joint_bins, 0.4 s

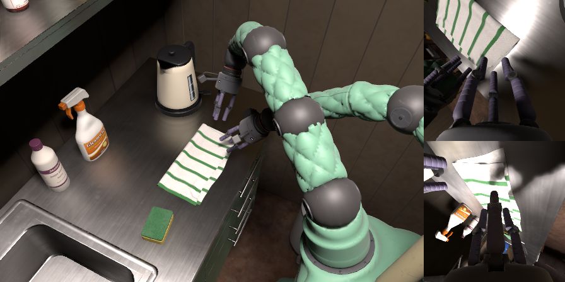R joints -62 65 22 64 47 22 8, 263 520 964, -13 63 -76, 16 -75 -64, 38. L joints 40 40 5 74 -38 82 -54, 350 597 976, -58 2 -81, 44 85 -29, 31. Torso joints 290. Camera -424 252 1857, 58 28 -77, 44 -90 0

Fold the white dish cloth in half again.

147 128 122 123 114 149 118 94 133 134 123 116 126 130 113 87 128
